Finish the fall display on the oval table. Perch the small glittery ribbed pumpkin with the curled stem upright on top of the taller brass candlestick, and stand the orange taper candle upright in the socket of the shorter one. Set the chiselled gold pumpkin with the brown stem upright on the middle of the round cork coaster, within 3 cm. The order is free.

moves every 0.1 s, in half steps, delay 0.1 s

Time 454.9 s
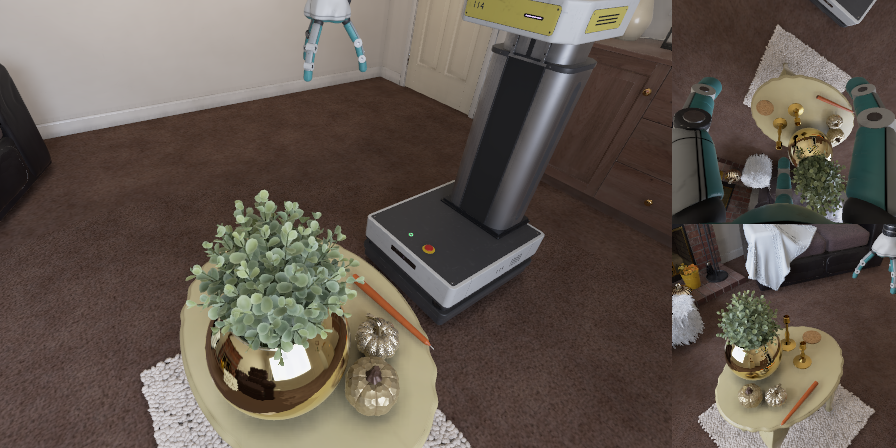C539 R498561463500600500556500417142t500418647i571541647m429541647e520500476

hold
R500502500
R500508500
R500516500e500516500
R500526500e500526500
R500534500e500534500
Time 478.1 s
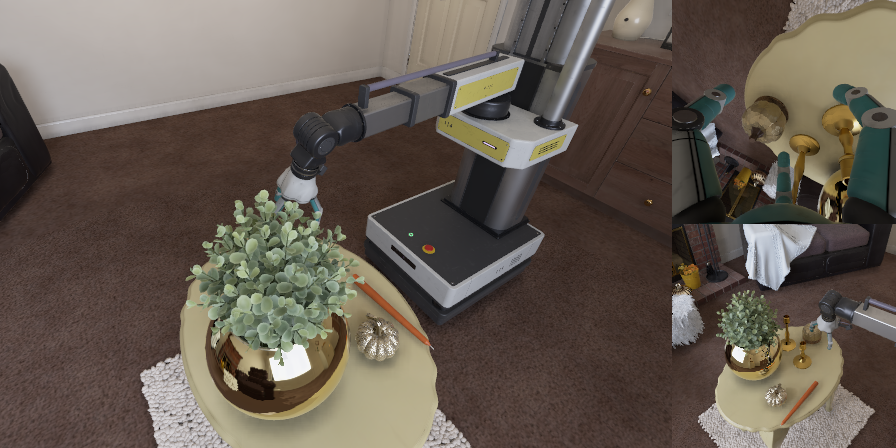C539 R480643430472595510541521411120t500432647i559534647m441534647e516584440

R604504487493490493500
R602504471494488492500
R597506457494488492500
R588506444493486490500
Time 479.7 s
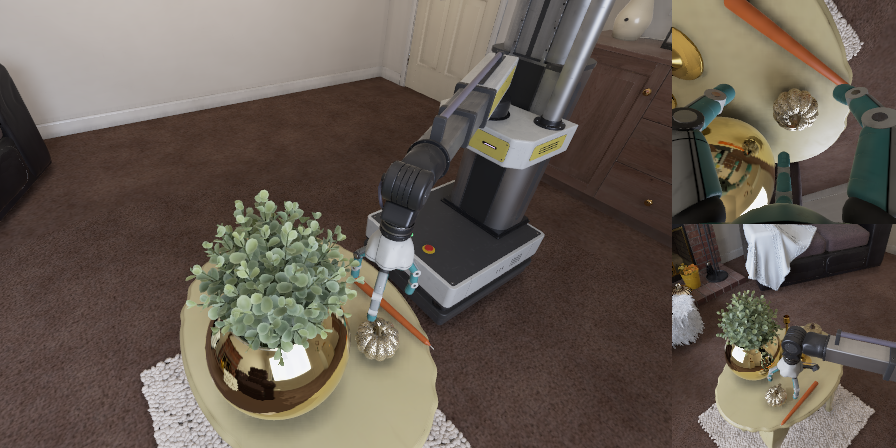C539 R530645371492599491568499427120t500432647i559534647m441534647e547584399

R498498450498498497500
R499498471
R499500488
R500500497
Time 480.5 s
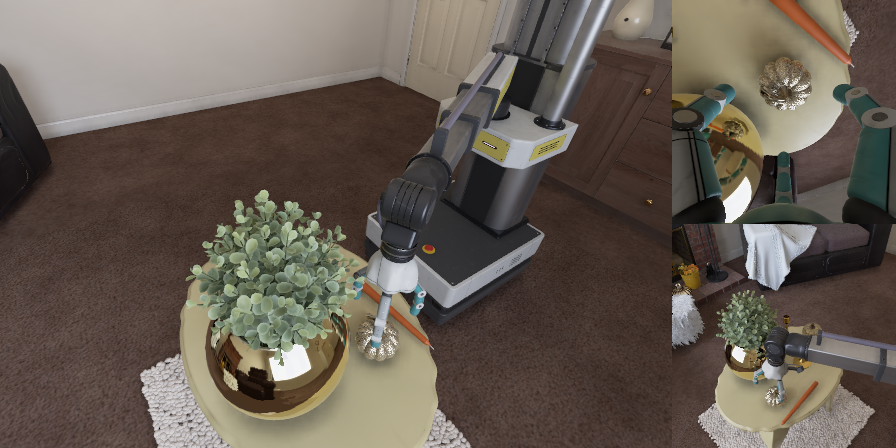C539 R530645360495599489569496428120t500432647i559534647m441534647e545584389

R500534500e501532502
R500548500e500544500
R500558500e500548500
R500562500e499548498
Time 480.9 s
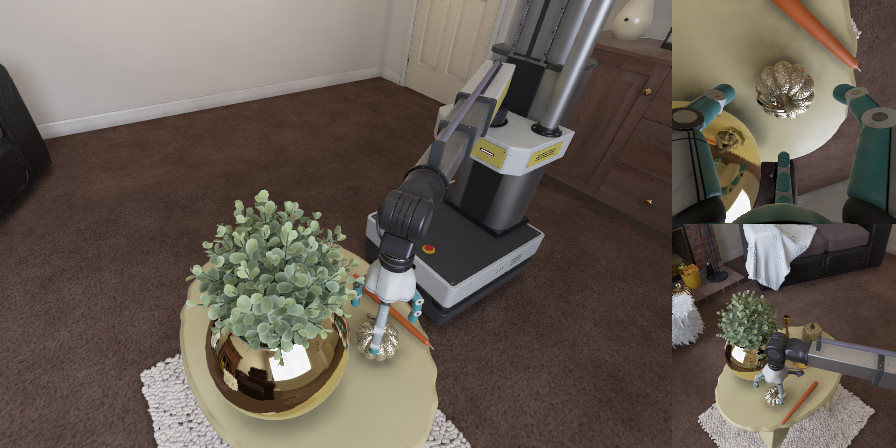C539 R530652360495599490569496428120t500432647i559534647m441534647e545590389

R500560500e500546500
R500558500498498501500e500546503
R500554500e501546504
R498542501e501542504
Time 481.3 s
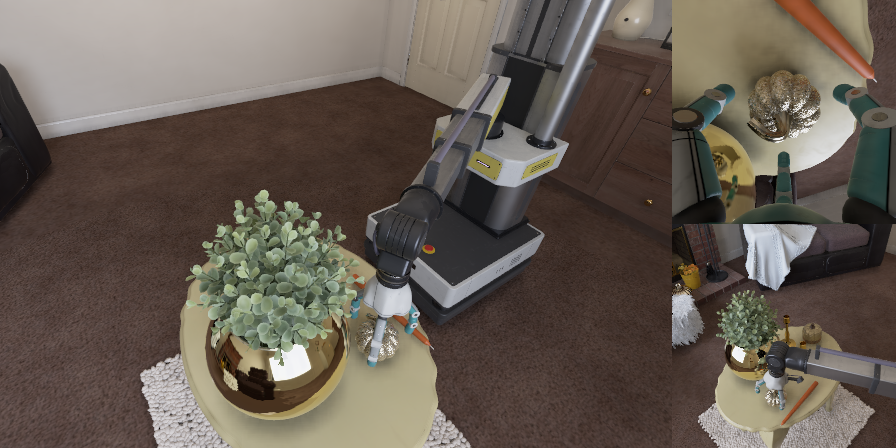C539 R530662360495599490570496428120t500432647i559534647m441534647e545600388

hold
R500506500
hold
hold
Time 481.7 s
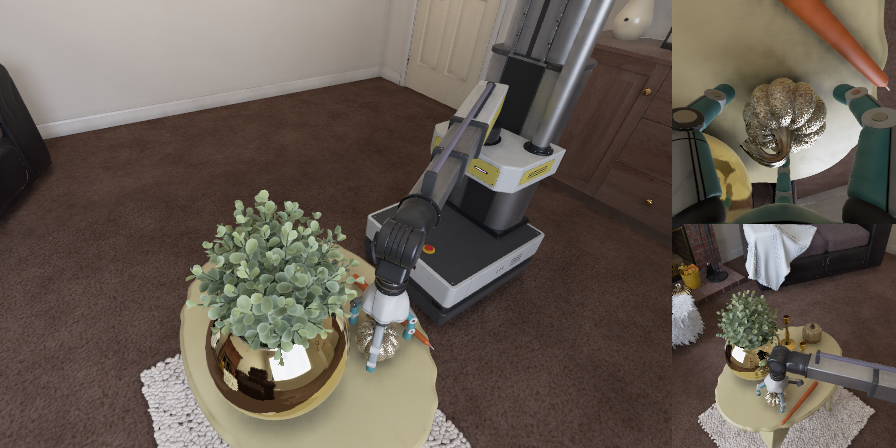C539 R530667360495599489570496428120t500432647i559534647m441534647e545606389

hold
Rt500501500i499499500m501500500
Rt500505500i496498500m504498500
Rt500508500i493496500m507496500
Rt500510500i491495500m509495500
Rt500508500i490494500m510494500
Rt500506500i490494500m510494500
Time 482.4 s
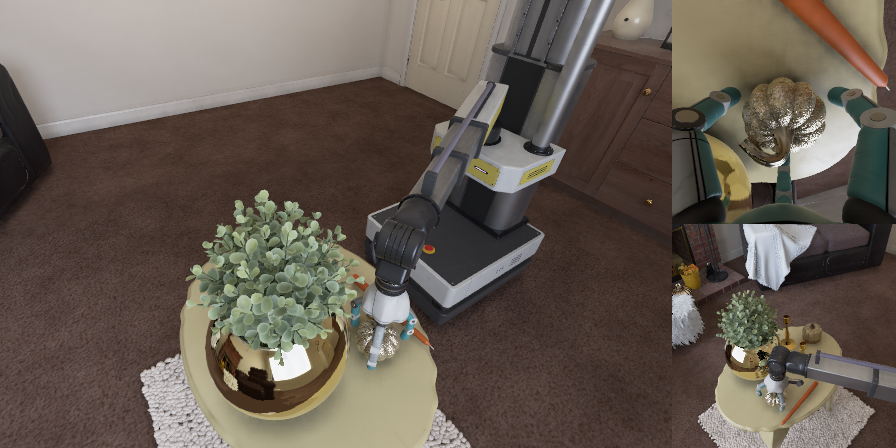C539 R530667360495599489570496428104t500440647i552530647m448530647e545606389

Rt500505500i490494500m510494500
Rt500505500i490494500m510495500
Rt500497500i498499500m502499500
Rt500501500i493496499m507496499
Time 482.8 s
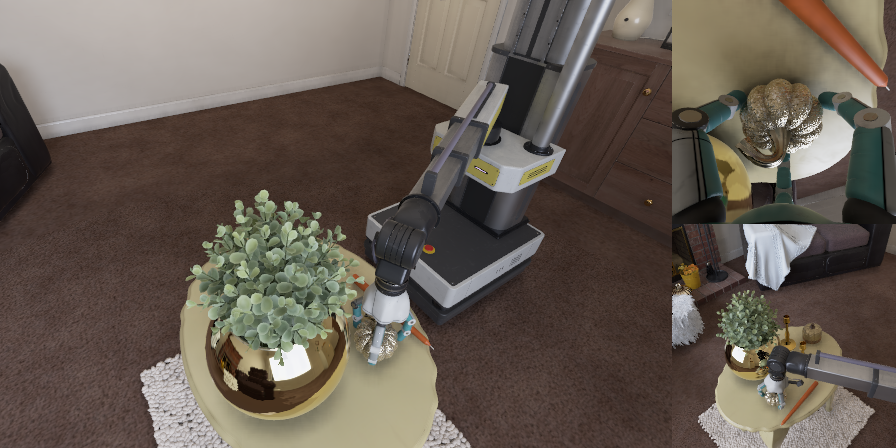C539 R530667360495599489570496428088t500445647i544525647m456525647e545606389

Rt500507500i487493498m512493498
Rt500510500i485492498m514493498
Ri486493498
hold
R500494500
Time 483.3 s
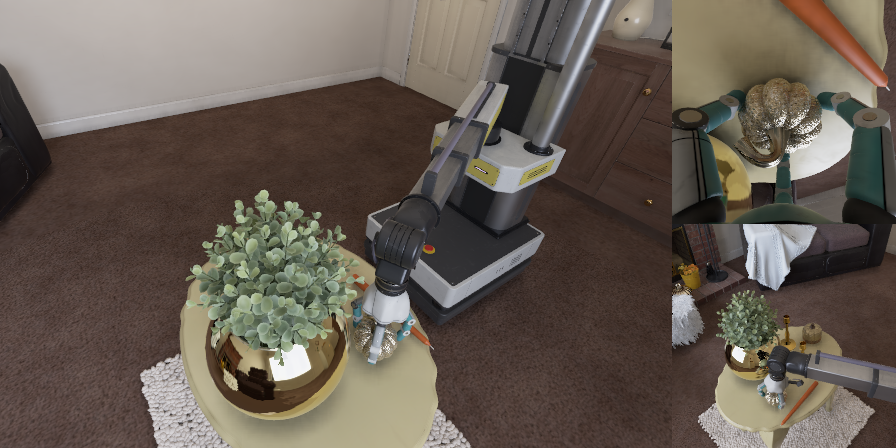C539 R530667360495599489570496428086t500445647i543524646m457524646e545606389

R500484500e500486500
R501474502e500474500
R501464502e500464500
R500454500e501458502
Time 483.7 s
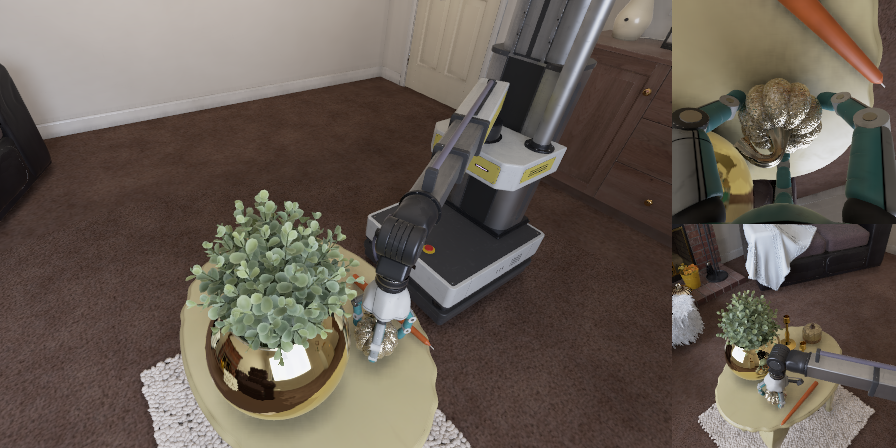C539 R530664360495599489570496428086t500445647i543524646m457524646e545603389

R500444500e500454503
R500438500i487492498m512493498e501452504
R500440500e500454503
R500440500e498454501
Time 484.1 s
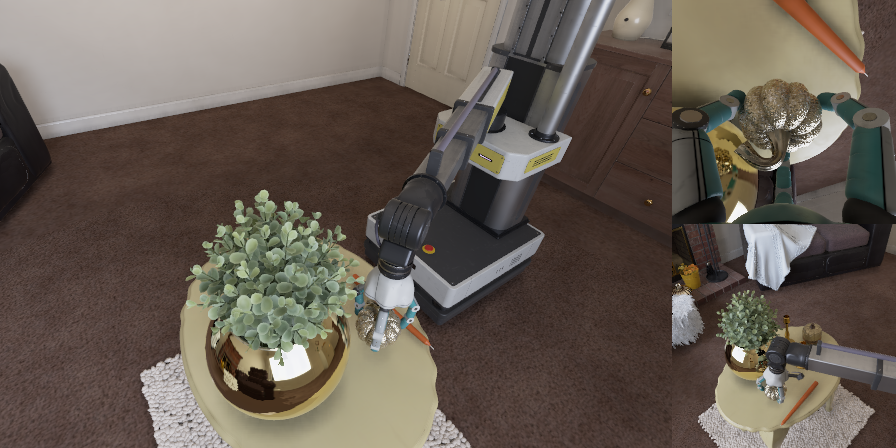C539 R530655360494599489570496428085t500445647i542524646m458523646e545593389

R500442500e500454500
R500438500e500454503
R500440500i488491498e498454501
R500440500e500454503
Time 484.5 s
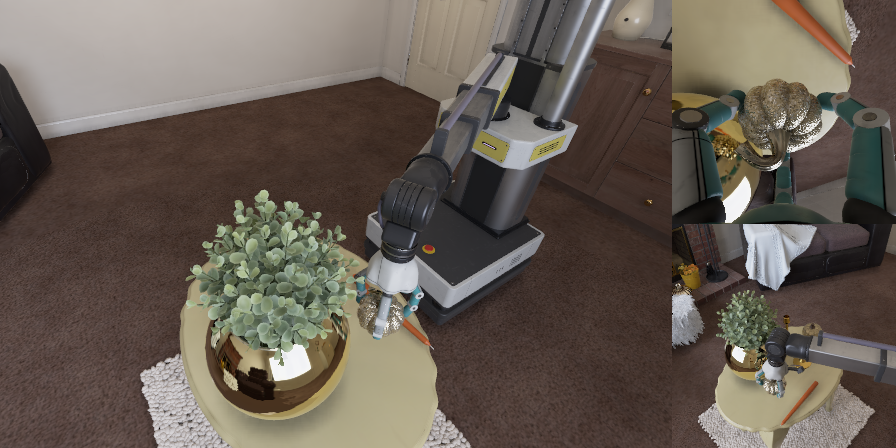C539 R530645360494599489570496428085t500445647i543524646m458523646e545583389

R498440501e498454501
R498440501e500454500
R500438500e501454502
R500440500e501454502
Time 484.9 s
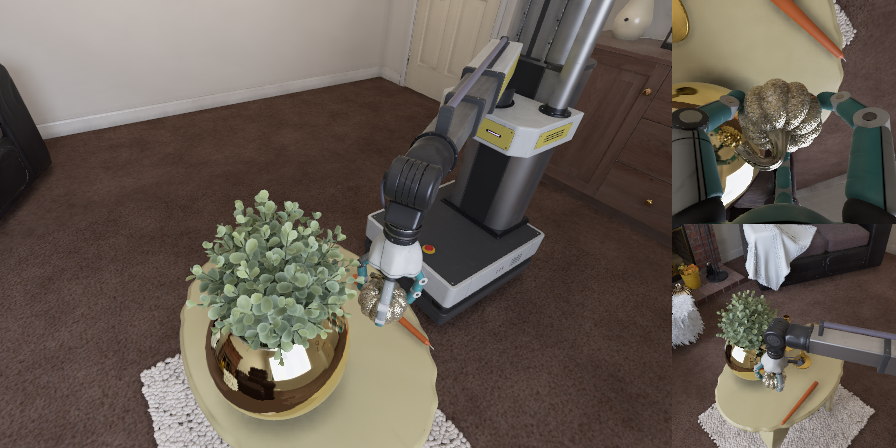C539 R530635360494599489570496428085t500445647i543523646m458523646e545573389

R500438500m511492498e501454502
R500440500e501454502
R500440500e500454500
R500442500e500454500
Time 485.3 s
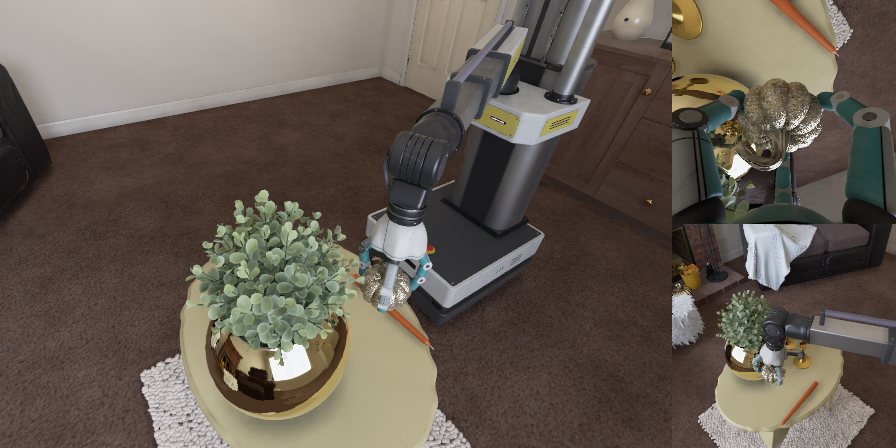C539 R530625360494599488570496428085t500445647i543523646m458523646e545563389

R500440500e501454502
R500442500e501454502
R500448500e500454500
R500458500e499458498
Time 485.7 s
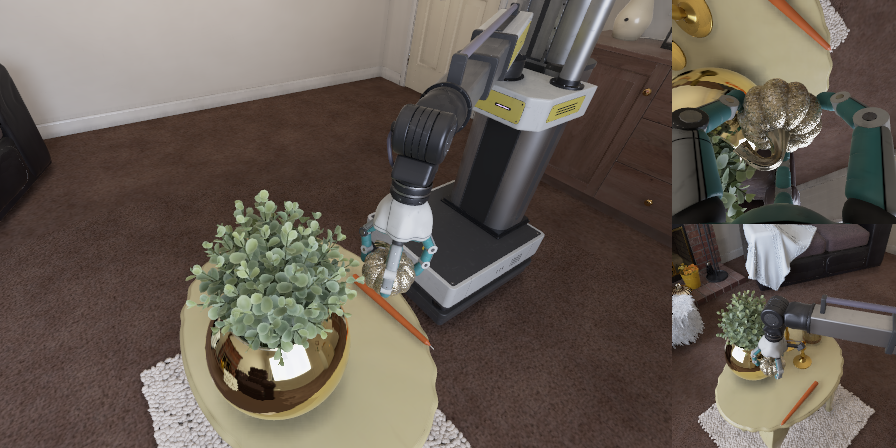C539 R530615360494599489570496428085t500445647i543523646m458523646e545553389

R500474500e499474498
R500490500e500490500
hold
Ri489490498
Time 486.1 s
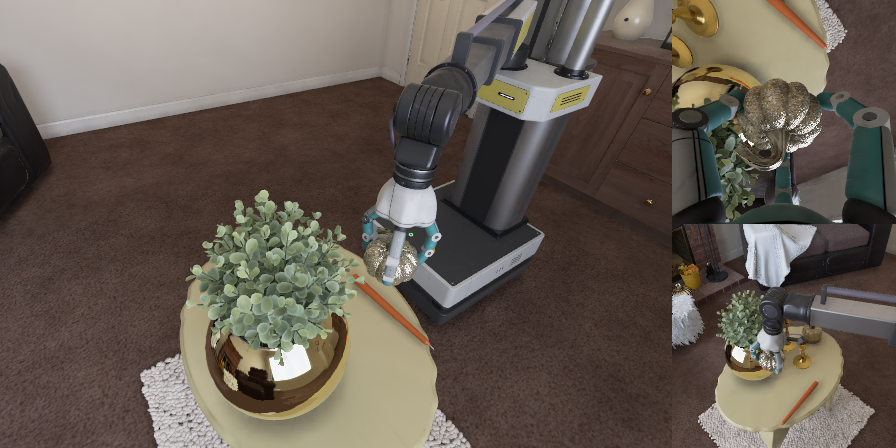C539 R530609360495599489570496428085t500445647i543523646m458523646e545547389

hold
hold
R497500527500502500500
R492500555500504500500t500510499i488492498m510492499
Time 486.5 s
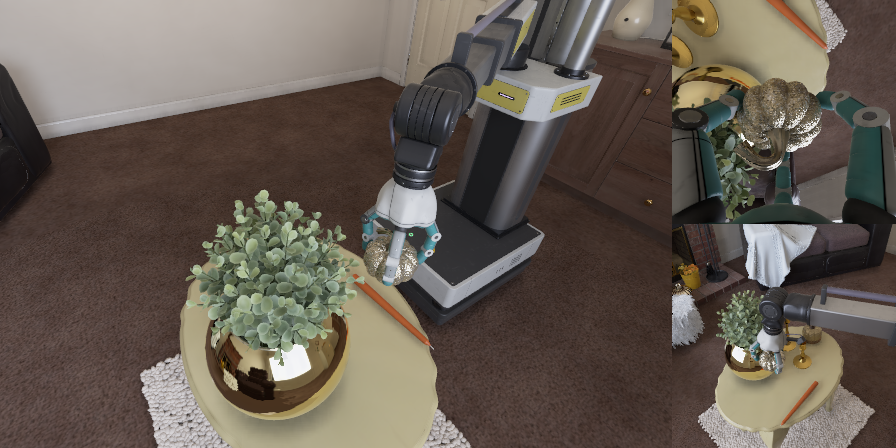C539 R530609360495599489570496428085t500444647i543522646m458523646e545548389

R488498583500506500500
R483500593500506500500
R477500602500508500500
R473500603500508500500
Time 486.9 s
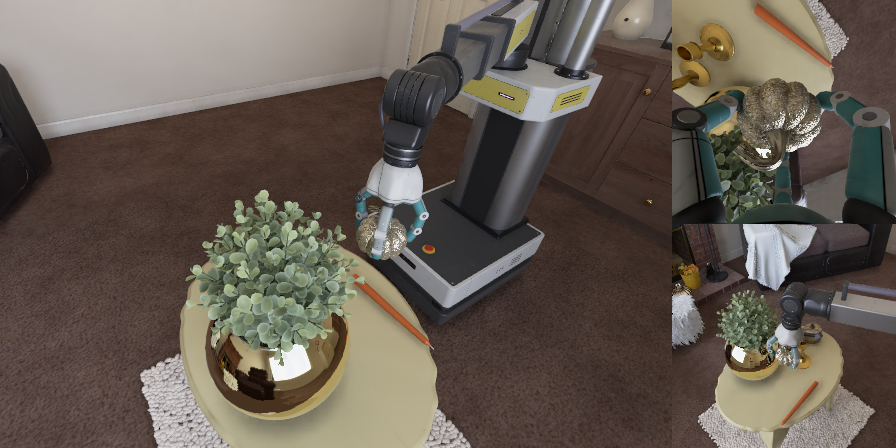C539 R527609377494599489567496426085t500444646i543523646m458522646e544548403

R466500600500510500500
R459500598500510500500
R450500592500510500500
R441500586503512500500
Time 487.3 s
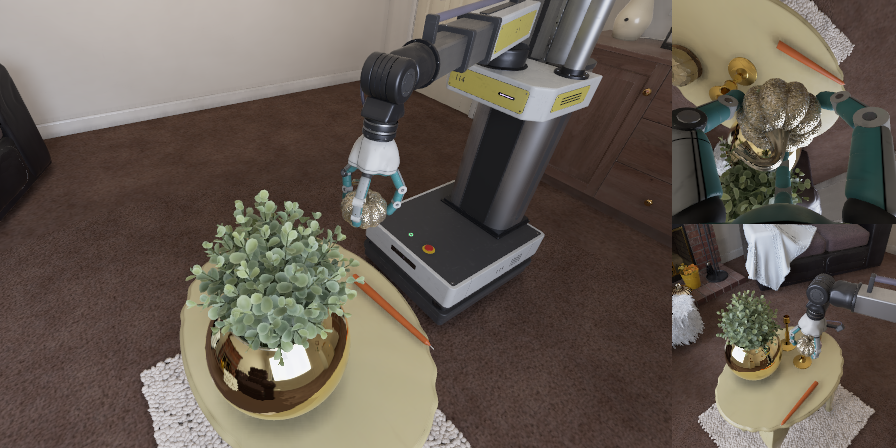C539 R519609397494599489561495421085t500444646i543523646m458522646e539548422

R426500572503512500500
R416500558501510502500
R406500533500508500500
R399500511500506500500
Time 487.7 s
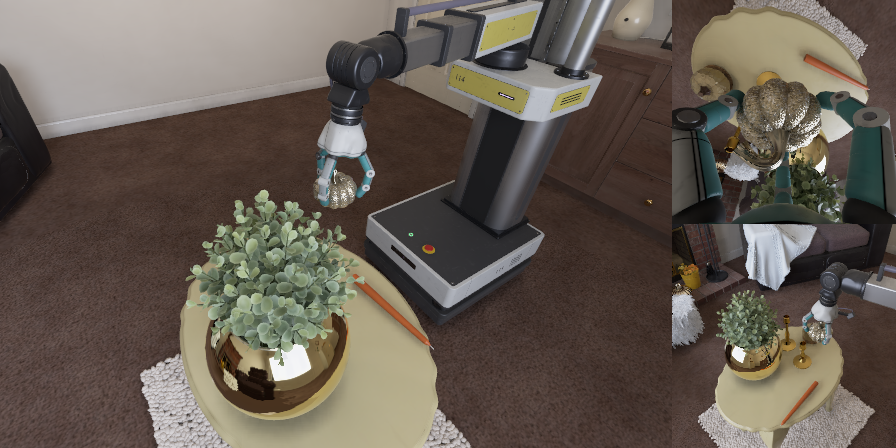C539 R504609411493599490555496417085t500444646i543523646m458522646e528548435

R397500487
R399500472501502502500i489491499m510492499
R405500457
R410500449
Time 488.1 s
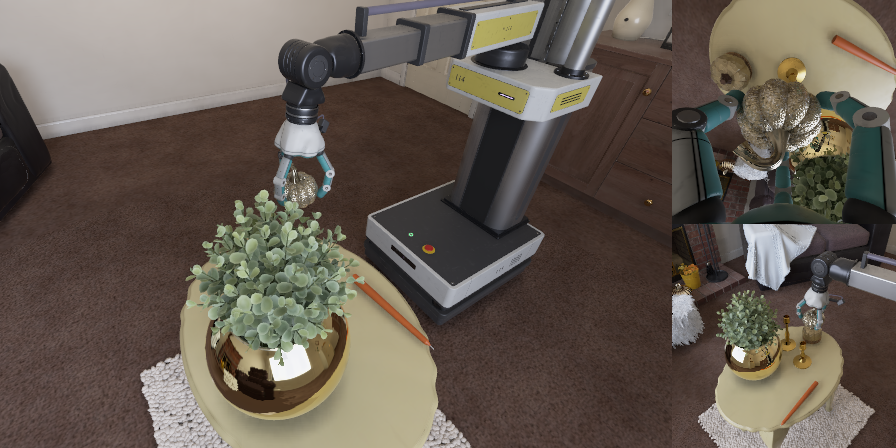C539 R483609408493599491553496415085t500444646i543522646m458522647e508548432

R414500441500498500500
R416500437500496500500
R424500439
R435498443498498501500
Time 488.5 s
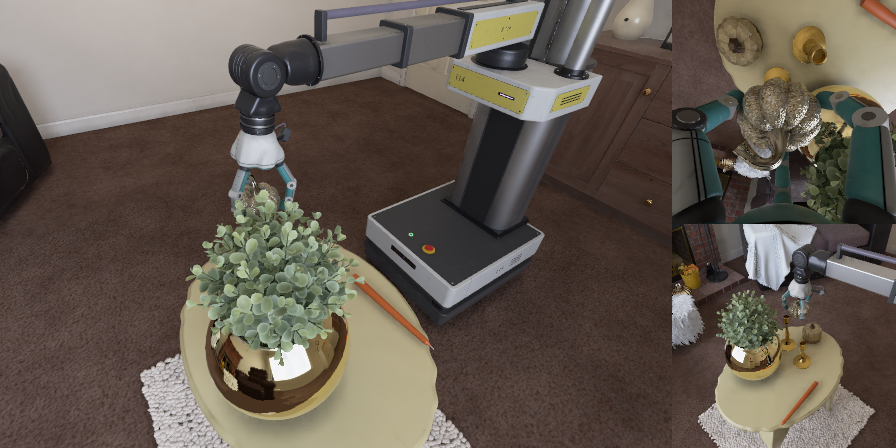C539 R465609396493599491555496416085t500444646i543522647m458522647e490548420

R452498453498498501500
R466500466
R480500480500498500500
R491500491
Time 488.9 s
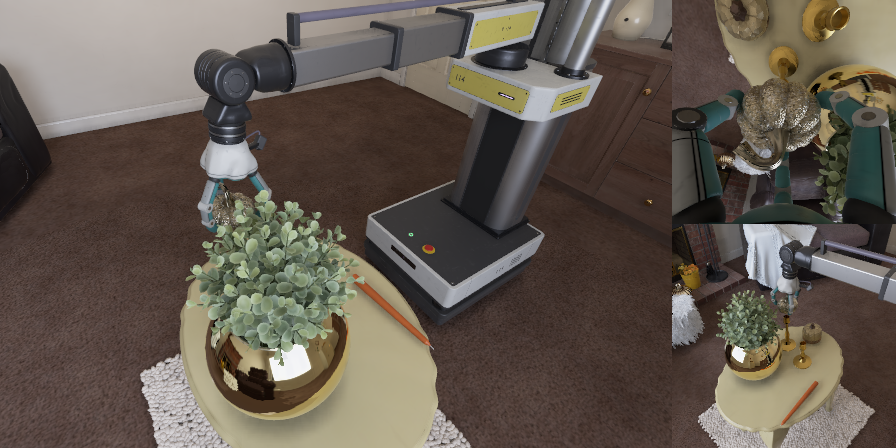C539 R456609387493599490555496417085t500444646i543522647m458522647e479548411

hold
R500498500
hold
Ri489491498m509492498
R500502500
R500510500e503512500
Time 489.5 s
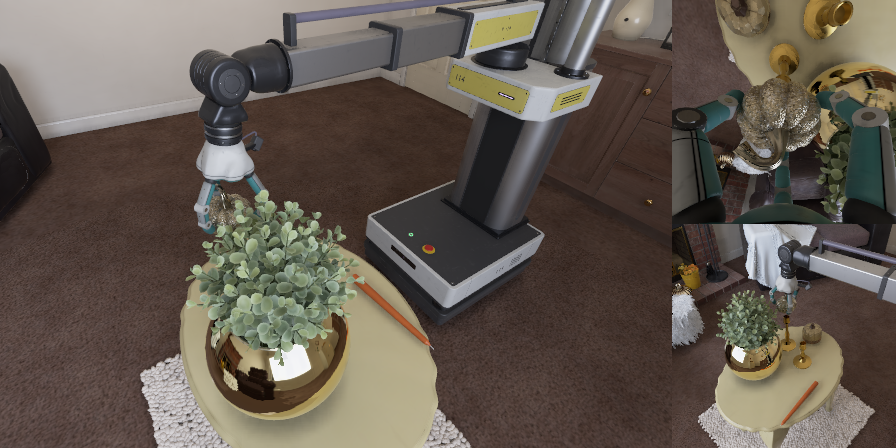C539 R455609386493599490556496417085t500444646i543522647m458522647e478547409

R500526500e503528500
R500542500e502540499
R500550500e502548499
R500544500e501544502
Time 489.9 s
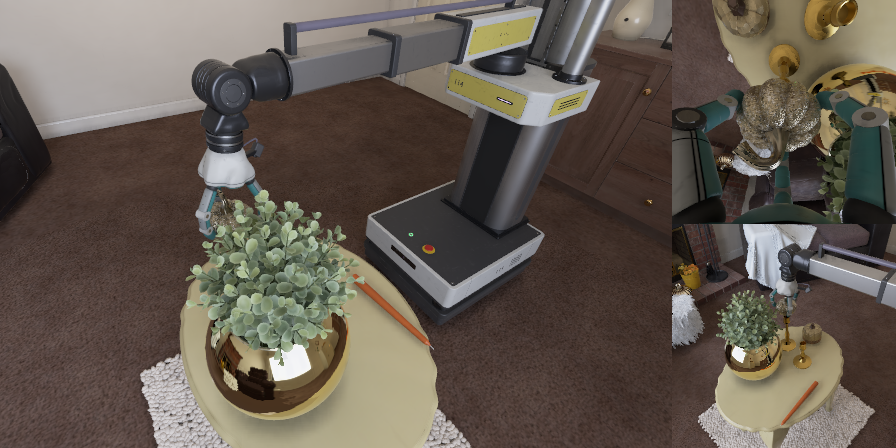C539 R455613386493599490556496417085t500444646i543522647m458521647e478552409

R500528500e501528502
hold
hold
Ri491491498m509493499
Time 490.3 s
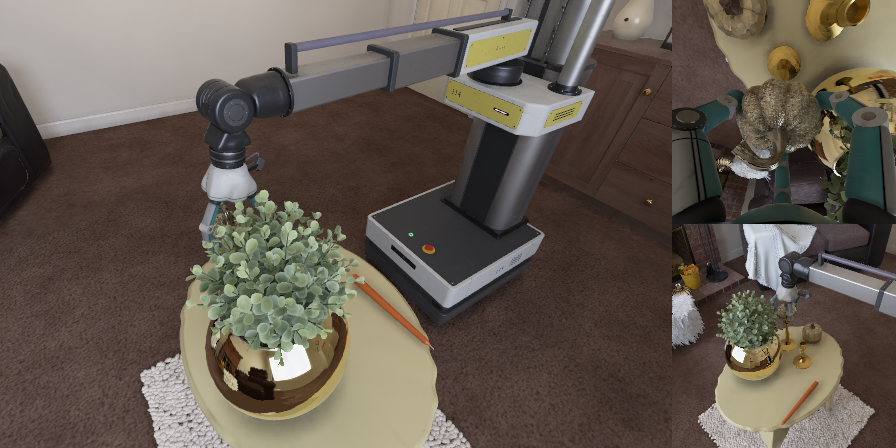C539 R455619386493599490556496417085t500443646i543522646m457521646e478558409

hold
hold
Rt500508501i492492499m507494500
Rt500502502i500498502m499500502
Rt500489503i511507503m486510503
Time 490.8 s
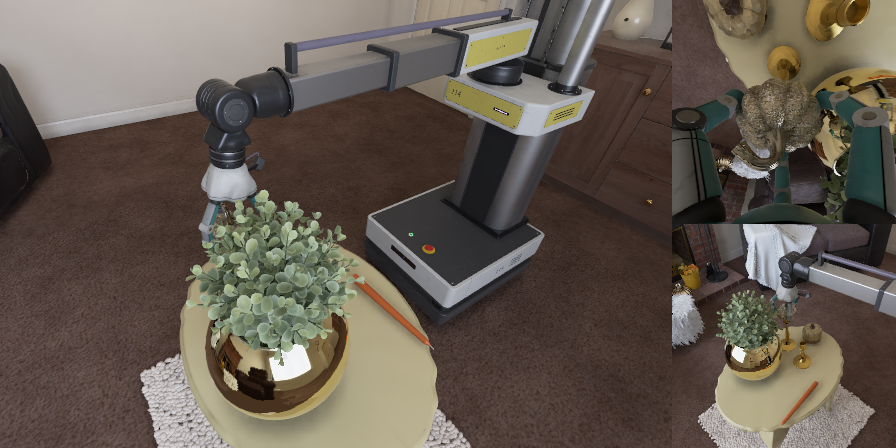C539 R455619386493599490556496417086t500443647i543522646m457521647e478558409

Rt500480501i524516501m479515502
Rt500479499i520515500m479516499
Ri514511498m486510497
Ri508506498m491506498
